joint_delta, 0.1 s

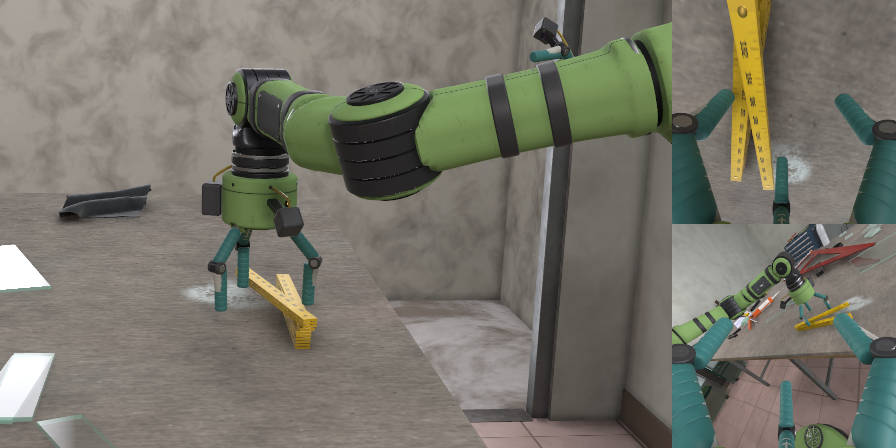R joints 14 39 1 120 -70 63 -40, 443 -112 249, 27 96 -7, 96 -28 -8, 102. L joints 69 36 -68 72 -109 94 -150, 566 243 27, 0 0 -100, 4 100 0, 102. Torso joints 755. Camera -224 1176 381, 58 -79 -21, -80 -60 4

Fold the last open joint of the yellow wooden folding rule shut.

R501500499499500500500501 L490489506500490500624500
